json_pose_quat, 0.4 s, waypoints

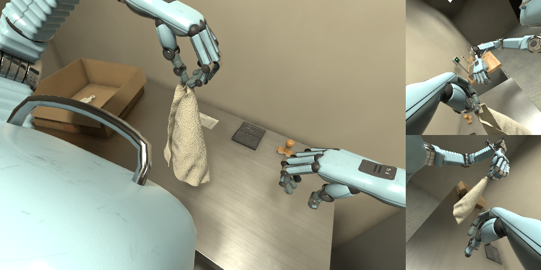R 427 -185 1129, 1 4 -100, 24 97 4, 31, tips 16 65 128, 25 112 127, 7 112 127, -12 113 122, -28 116 106. L 425 99 1287, 3 -3 -100, -22 97 -3, 0, tips 17 -83 124, 24 -98 126, 6 -99 126, -11 -96 122, -27 -100 106. Camera 135 -91 1462, 66 33 -68, 51 -85 9
{"right": {"position": [0.427, -0.185, 1.129], "rotation": [0.004, 0.121, 0.992, 0.022], "gripper": 0.031, "thumb": [0.016, 0.065, 0.128], "index": [0.025, 0.112, 0.127], "middle": [0.007, 0.112, 0.127], "ring": [-0.012, 0.113, 0.122], "little": [-0.028, 0.116, 0.106]}, "left": {"position": [0.425, 0.099, 1.287], "rotation": [0.015, -0.111, 0.994, -0.015], "gripper": 0.000, "thumb": [0.017, -0.083, 0.124], "index": [0.024, -0.098, 0.126], "middle": [0.006, -0.099, 0.126], "ring": [-0.011, -0.096, 0.122], "little": [-0.027, -0.100, 0.106]}}

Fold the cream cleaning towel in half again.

{"right": {"position": [0.433, -0.222, 1.089], "rotation": [0.007, 0.207, 0.978, 0.019], "gripper": 0.030, "thumb": [0.016, 0.066, 0.127], "index": [0.025, 0.112, 0.128], "ring": [-0.011, 0.113, 0.123]}, "left": {"position": [0.426, 0.047, 1.296], "rotation": [0.018, -0.176, 0.984, -0.015], "thumb": [0.017, -0.084, 0.123], "index": [0.024, -0.097, 0.126], "middle": [0.006, -0.098, 0.126]}}
